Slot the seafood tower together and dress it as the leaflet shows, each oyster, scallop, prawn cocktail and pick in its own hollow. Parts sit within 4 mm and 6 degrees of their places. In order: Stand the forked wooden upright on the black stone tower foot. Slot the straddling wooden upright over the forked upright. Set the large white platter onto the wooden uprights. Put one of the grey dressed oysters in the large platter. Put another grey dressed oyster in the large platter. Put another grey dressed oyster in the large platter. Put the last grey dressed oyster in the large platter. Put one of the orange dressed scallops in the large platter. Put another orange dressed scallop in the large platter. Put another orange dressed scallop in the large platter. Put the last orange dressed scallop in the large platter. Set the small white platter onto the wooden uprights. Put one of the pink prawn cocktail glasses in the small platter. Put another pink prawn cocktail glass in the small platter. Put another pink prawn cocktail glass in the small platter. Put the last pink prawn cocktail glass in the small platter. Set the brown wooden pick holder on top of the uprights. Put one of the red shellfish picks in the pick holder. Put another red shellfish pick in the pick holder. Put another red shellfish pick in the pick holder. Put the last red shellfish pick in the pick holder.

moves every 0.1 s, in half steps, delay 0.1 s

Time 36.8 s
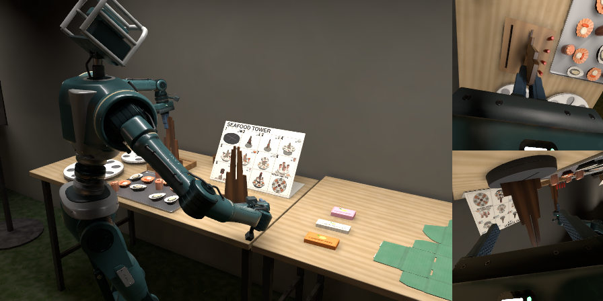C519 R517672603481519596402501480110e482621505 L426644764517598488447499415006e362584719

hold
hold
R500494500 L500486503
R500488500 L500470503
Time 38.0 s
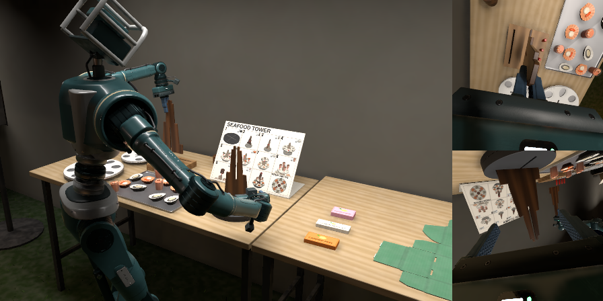C519 R517663604481519596402501480110e483616501 L427621764517598489448500415006e363579720

R500474500 L528438433500468500500
R497476500 L532442424500466500500
R498474503 L535444423498466499500
R499476502 L536444426498466499500
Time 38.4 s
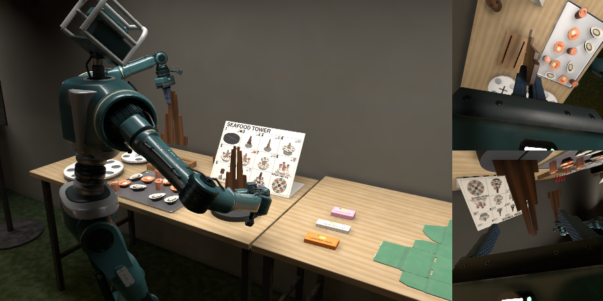C519 R517657604481519596402501480110e483613499 L432608750519598494467500406006e360577719

R500476503 L535448423498466499500e513484503
R502476501 L536454422500466500500
R501476498 L535452420500466500500
R500478497 L532452424498466499500
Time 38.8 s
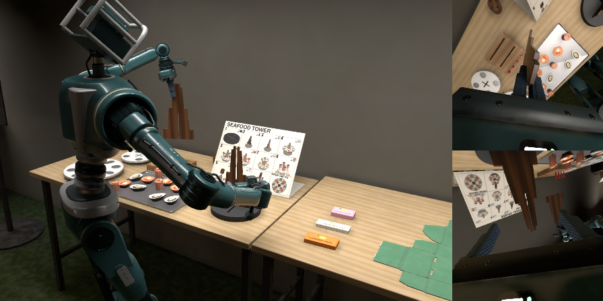C519 R517652604481519596402501480110e483610498 L440596733520598499492501400006e362574720

R500476500 L535450423498466499500e542476502
R496476502 L539456421500468500500
R499476502 L546466419500468500500
R502476501 L549478419498468499500e562474496
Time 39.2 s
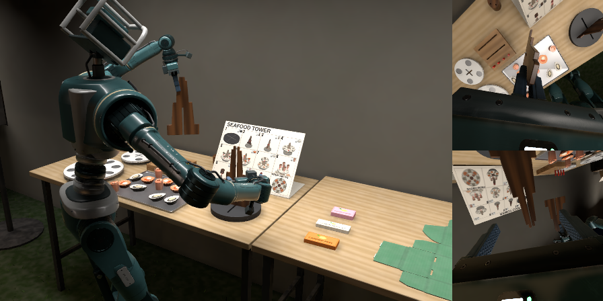C519 R516647604481519596402501480110e483608496 L448586716520598504518501402006e372569720

R500476503 L550480417498470499500e560458489
R499476502 L550476417500470500500e558442482
R498474499 L550472417500470500500e560434476
R496472499 L550474417498470499500e562438470
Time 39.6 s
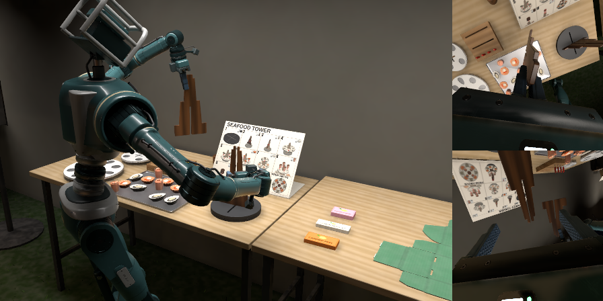C519 R516642605481519596402501480110e484606495 L458581698518598509540501408006e386561718

R497474500 L550478417500470497500
R500476500 L549478416501470498500e565442457
R500476500 L545478414500470500500
R499476502 L544476412500470500500e565452444
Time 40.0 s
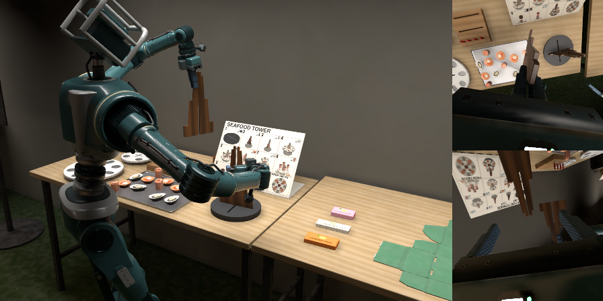C519 R516636605481519596402501480110e484603493 L469576680516598513560501420006e400548710

R499476502 L547478412500470497500
R500476500 L551478413500470497500
R498476499 L554484415500470500500
R499476502 L559490422500472500500e566476420
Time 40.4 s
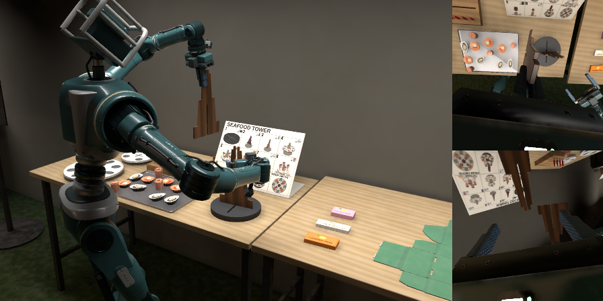C519 R516631605481519596402501480110e484601492 L479571661513598516576500435006e415539696

R499478502 L561498439501480498500
R499478502 L560500453501488498500
R499476502 L564506461498492499500
R499476502 L567508464498492499500
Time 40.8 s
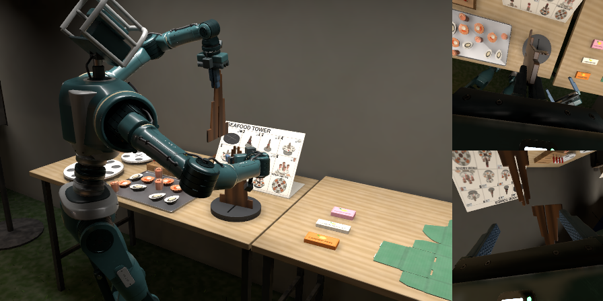C519 R515626605481519596402501480110e484599491 L492570646510598518586501449006e428536680

R500478500 L563508468501492498500
R500482500 L555506472501494498500
R499486502 L542504479501496498500
R499490502 L530504485
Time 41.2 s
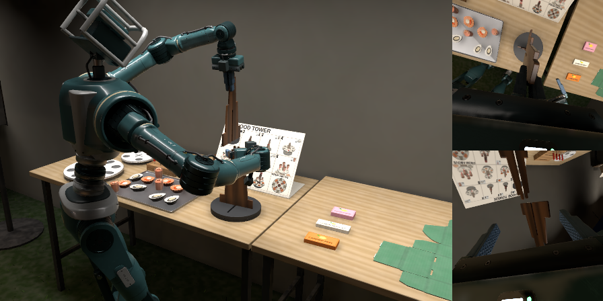C519 R515621605481519596402501480110e484597491 L506572639509598518589501454006e438539665

R500494500 L516502492
L504500498500500500500
hold
hold
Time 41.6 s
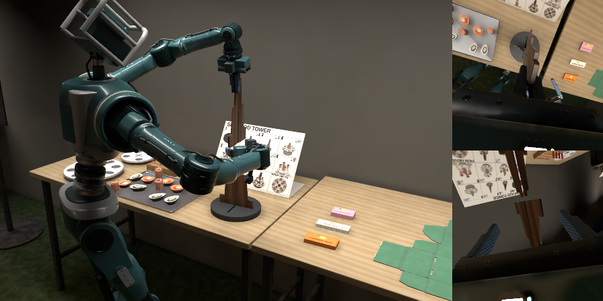C519 R515620605481519596402501480110e484597491 L510573637509598519589501455006e440540659

L499502502
L499506502
L498512503
L499516502
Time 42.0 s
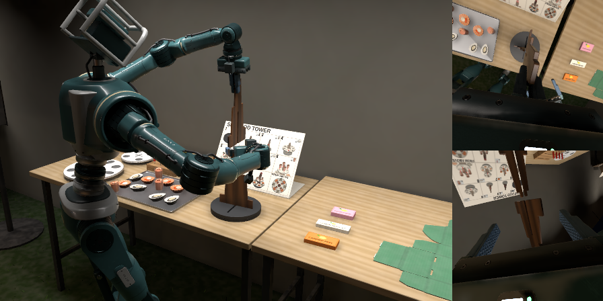C519 R515620605481519596402501480110e484597491 L510573637509598519589501455006e440541660

L500520500e499500512
L500524500
L499524502
L499524502
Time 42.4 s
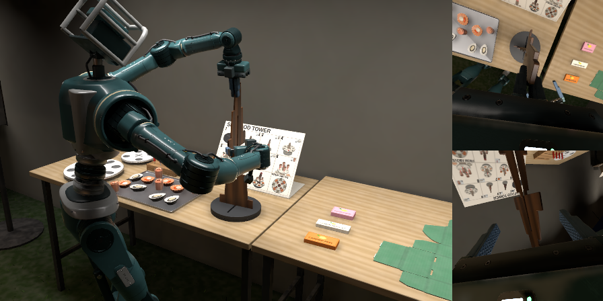C519 R515620605481519596402501480110e484596491 L509578637509598519589501455006e440541662

L500518500
L500510500
L500504500
hold
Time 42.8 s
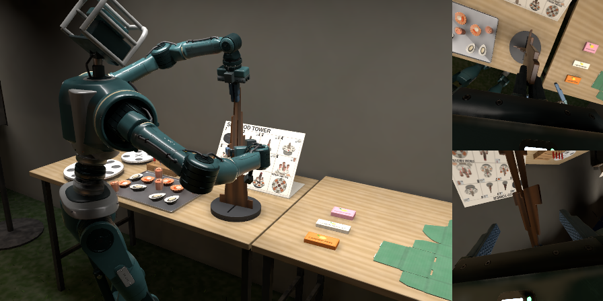C519 R515620605481519596402501480110e484596491 L509582637509598519589501455006e441543664

hold
hold
L500510500
L500522500
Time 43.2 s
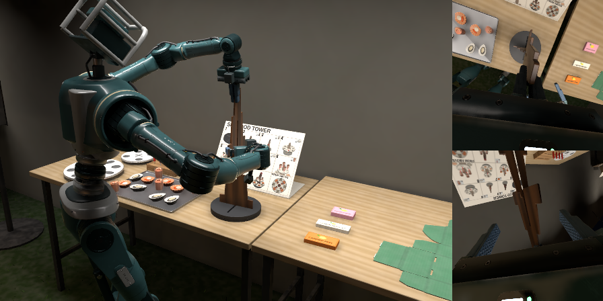C519 R515620605481519596402501480110e484596491 L509582637509598519589501455006e441543664

L500532500
L500540500
L499546502
L497548500e500514513
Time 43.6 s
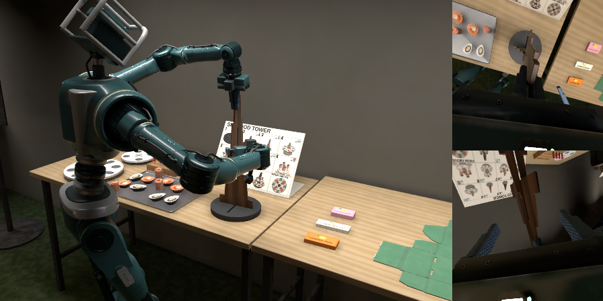C519 R515620605481519596402501480110e484596491 L510590637509598519589501455006e441546667

L498546499
L500542497
L501540498
L500538500
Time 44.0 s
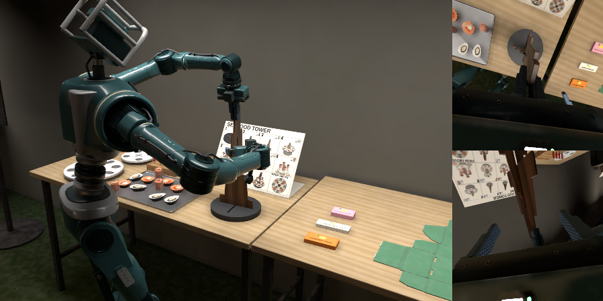C519 R515620605481519596402501480110e484597491 L509600637509598519589501455006e442550669

L500528500
L498520499
L498510499
hold
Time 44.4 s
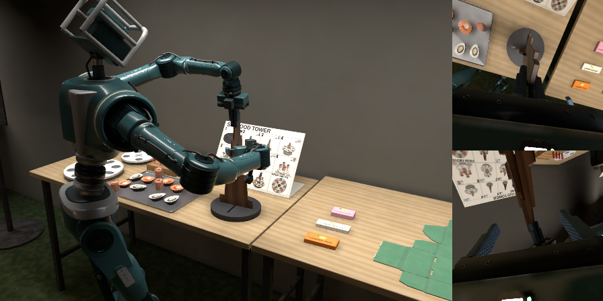C519 R515620605481519596402501480110e484597491 L509606637509598519589501455006e443553670

hold
L500504503
L500508503
L500514503
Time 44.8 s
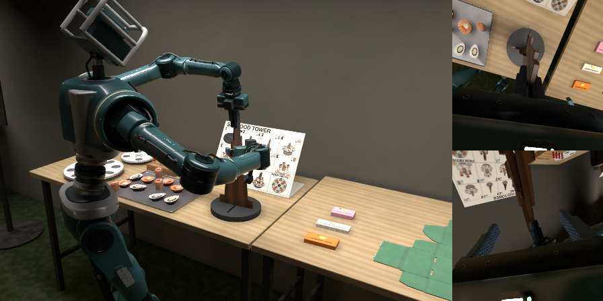C519 R515620605481519596402501480110e484597491 L509607637509598519589501455006e443553671

L499518504
L498520503
L499520502
L500518500
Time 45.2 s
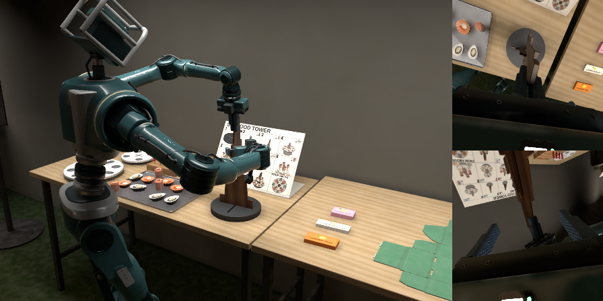C519 R515620605481519596402501480110e484597491 L509611638509598519589501455006e443555672

L502516501
L502514501
L500510500e500498497
hold
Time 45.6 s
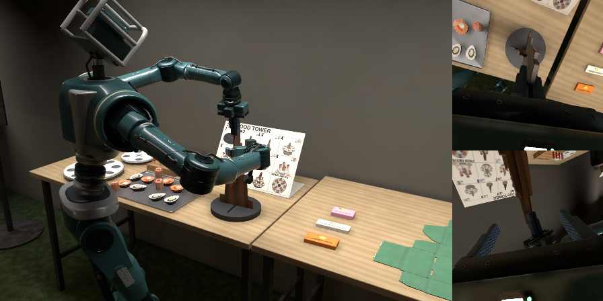C519 R515620605481519596402501480110e484597491 L510614638509598519589501455006e443557672

hold
hold
hold
R500510500498500499500 L500506500
R503522500496500499500 L497516500
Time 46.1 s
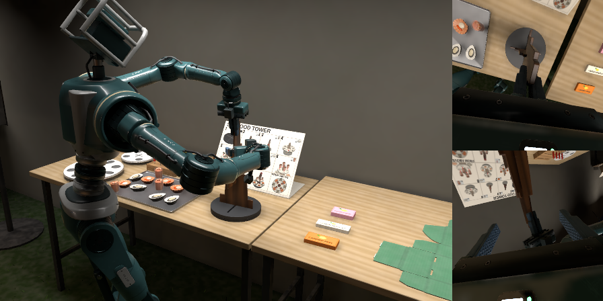C519 R515620605481519596402501480110e484597491 L509615638509598519589501455006e443557672

R503534500494500501500 L497526500
R501538498493500499500 L497528500
R498542499494500498500 L497530500
R498544499492500497500e503502505 L497532500
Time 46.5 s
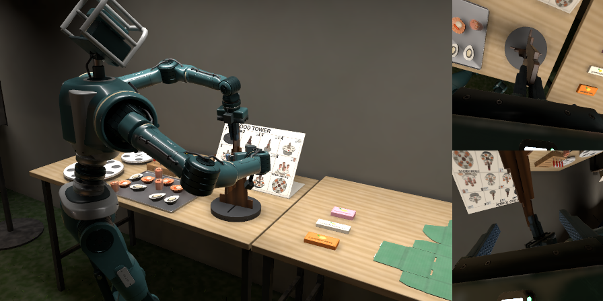C519 R516627605481523595402500480110e484598491 L509620638509598519589501455006e444559672

R498546499491500498500 L499534502
R500544500493500499500 L502534501
R498546499493500499500 L502534501
R498546499491500498500 L502532501
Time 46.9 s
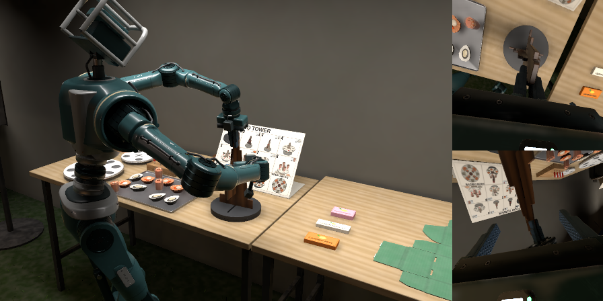C519 R516637605481528594402500480110e485600493 L509628638509598518589500455006e444563673

R500546497491500498500 L499530502
R500546497493500499500 L499532502
R500540497494500498500 L499530502
R498532499494500498500 L499526502
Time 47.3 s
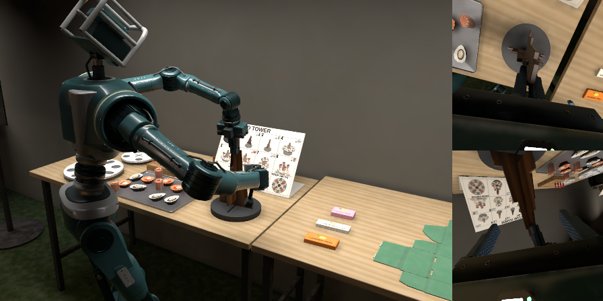C519 R515647604481534592402500480110e485602494 L509635638509598518589500455006e445567673

R502524501494502498500 L500520500e502504494
R502518501 L500516500
hold
R500502500
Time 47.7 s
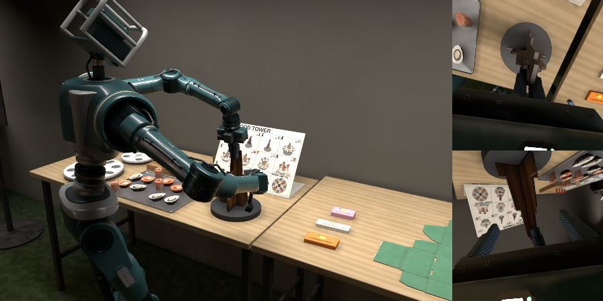C519 R516652604482537591402501481110e486604495 L509639638509598518589500455006e446569673

hold
hold
L502500501
L503502500
L503506500
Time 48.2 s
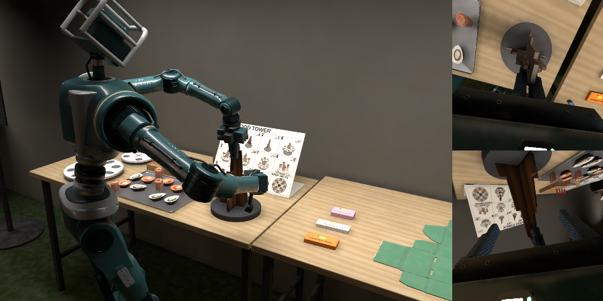C519 R516652604482537591402501481110e486604496 L509639638509598518589501455006e446569673

L503508500
L503508500
L500506500
L500504500
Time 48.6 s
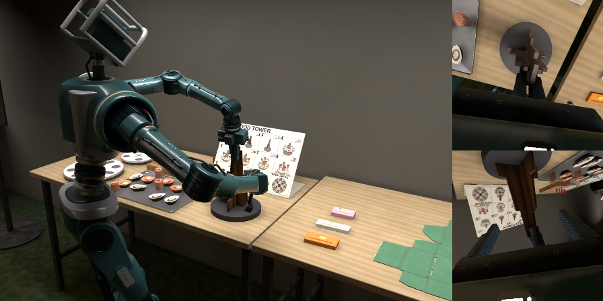C519 R516652604482537591402501481110e486604496 L510641638508598518589501455006e446570672

L500504500
hold
L500504500501500498500
hold
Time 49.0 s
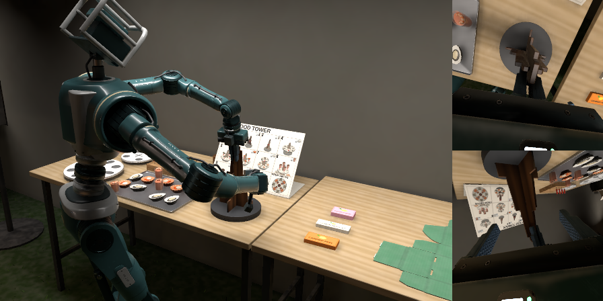C519 R516652604482537591402501481110e486604496 L510641638509598519589501455006e446570672

hold
L500506503
L500508503
L500512503
L502514504
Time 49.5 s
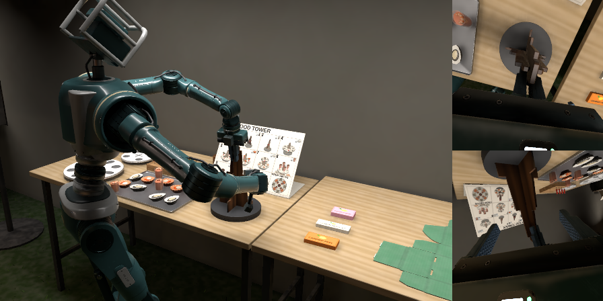C519 R515652604482537591402501481110e486604496 L509641638509598519589500455006e446570672

L502518504
L502522504
L501522506
L500506503
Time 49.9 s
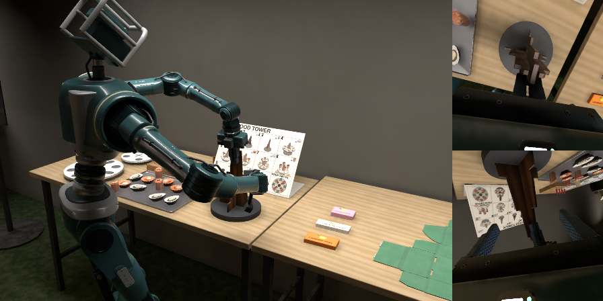C519 R516652604482537591402501481110e486604496 L509643638509598519589500455006e446571672

hold
hold
hold
L502504501500500500514
L502504501499500502513
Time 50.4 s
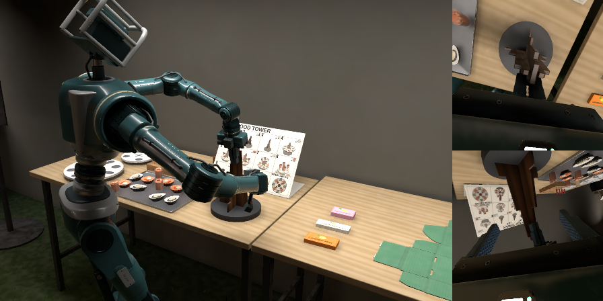C519 R515652604482537591402501481110e486604496 L509644638509598519589500455006e446571672

L502500501
L500496500500500500500
hold
hold
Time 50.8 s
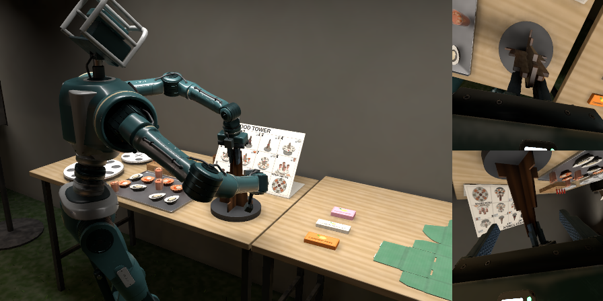C519 R516652604482537591402501481110e486604496 L510644638509598519589501455019e446572672

hold
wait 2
L498488496500500500505
L495474491500500500514
L492462484
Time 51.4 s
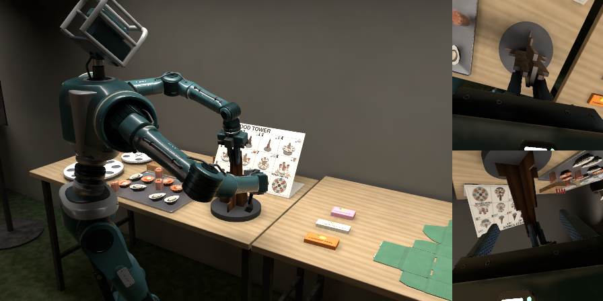C519 R516652604482537591402501481110e486604496 L509643638509598519589500455019e446571672

L491456480500500500516
L491460480e499470492
L494468482500500500517
L494472482
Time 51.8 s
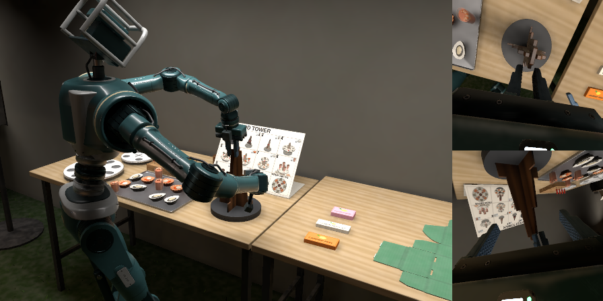C519 R516652604482537591402501481110e486604496 L507634634509598519589500455024e446566671

L492472484500500500504
L492472484
L492474481
L491476480
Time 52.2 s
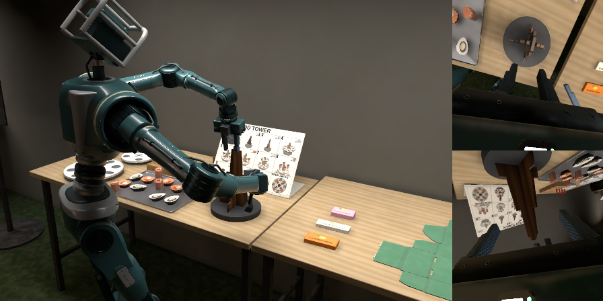C519 R516652604482537591402501481110e486604496 L506628631509598519589500455037e445562670

L489476481
L491476485
L493478487500500500503
L493482489
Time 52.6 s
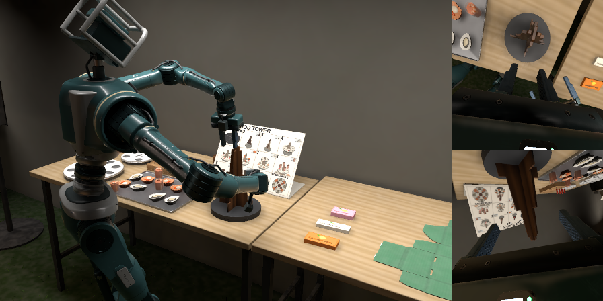C519 R516652604482537591402501481110e486604496 L504623627509598519589500455037e445559669

L495488491
L497494495
L498498499
hold
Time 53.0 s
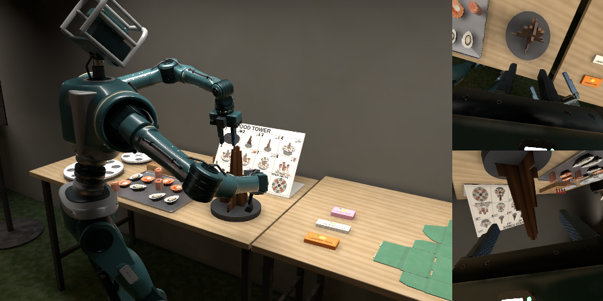C519 R516652604482537591402501481110e486604496 L503620625509598519589500455040e445558668

hold
hold
B495502505
B486507513
B476512522
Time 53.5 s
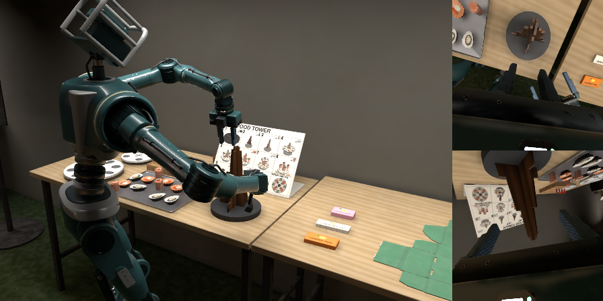C519 R515652605482537591402501480110e485604496 L502620625509598519590500455040e444558668

B466515531
B458518539
B451522545
B446524549
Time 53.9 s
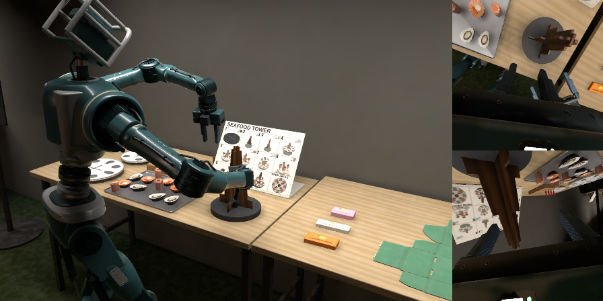C519 R498652614474537589404501472110e478604503 L483620634507598520593500464040e422558671

B441525553
B439525556
B438526557
B441525555
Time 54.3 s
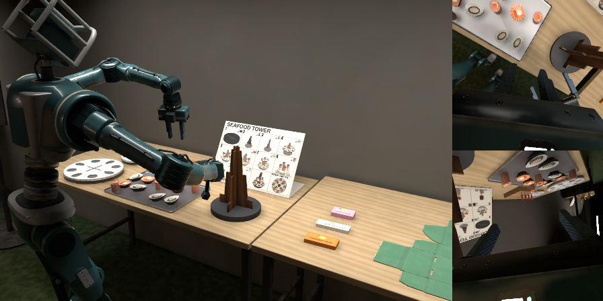C519 R465652627460537584410501457110e463604515 L447620644504598520598500479040e380558672

B443525553
B447523549
B453520543
B461517536
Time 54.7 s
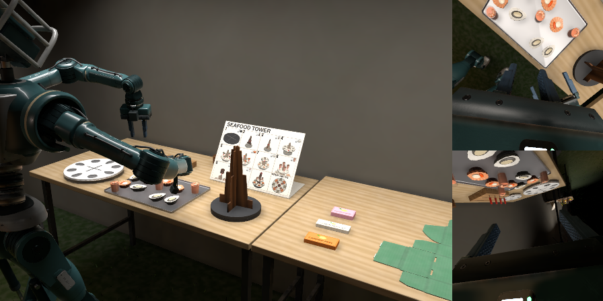C519 R430652635447537576418501443110e447604524 L410620649501598521600500495040e340558665

B470514528
B479510520
B489505511
hold
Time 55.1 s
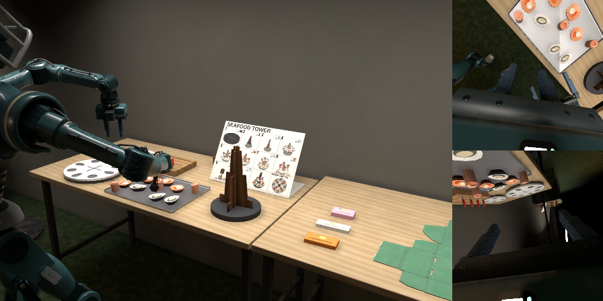C519 R410652637441537571423501436110e437604527 L389620649499598521600500504040e318558659

hold
hold
hold
hold
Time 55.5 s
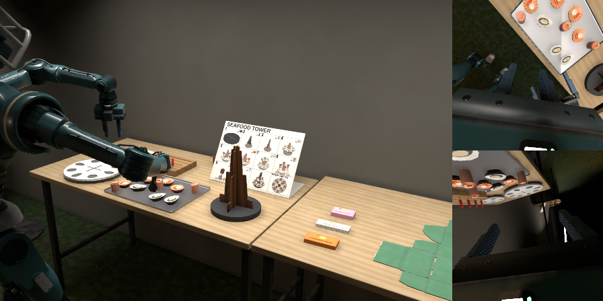C519 R410652637440537571424501435110e437604528 L389620649499598521600500504040e317558659

hold
hold
L490508508501508502500
L479516517502518504503
